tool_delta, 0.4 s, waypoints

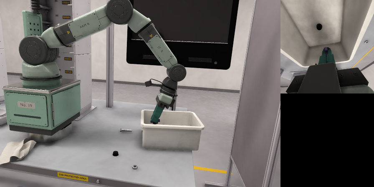R 77 319 855, -34 94 0, 1 0 -100, 7. Camera 426, 1 24 97, 100 -4 0

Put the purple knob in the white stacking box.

R516502564500501500493
